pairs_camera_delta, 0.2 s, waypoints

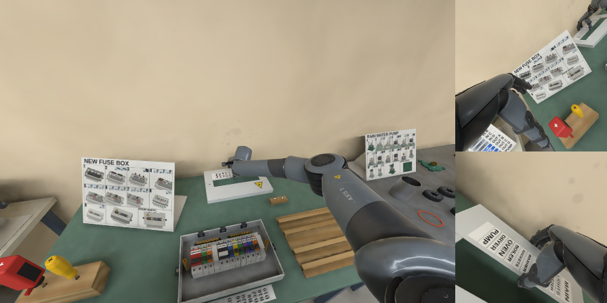R 30 118 875, 0 82 57, -22 -56 80, 70, tips 17 4 124, 28 90 125, 6 91 125, -17 91 121. L -545 157 307, 0 83 56, -1 56 -83, 96, tips 17 13 122, 29 -106 123, 6 -107 125, -18 -107 121. Base. Head -14 34. Camera 1499, 0 -83 -56

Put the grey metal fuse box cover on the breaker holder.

R: position x=-1 y=-1 z=-3 rotation rx=-0.8 ry=+0.0 rz=-0.1 grip=-15 thumb thumb_x=+3 thumb_y=+40 thumb_z=-6 index index_x=-2 index_y=-23 index_z=-1 middle middle_x=+0 middle_y=-13 middle_z=-1 ring ring_x=+0 ring_y=-6 ring_z=+0 | L: position x=+0 y=+0 z=-1 thumb thumb_x=+0 thumb_y=+0 thumb_z=+0 index index_x=+0 index_y=+0 index_z=+0 middle middle_x=+0 middle_y=+0 middle_z=+0 ring ring_x=+0 ring_y=+0 ring_z=+0 | head pan=+0.0 tilt=-0.1
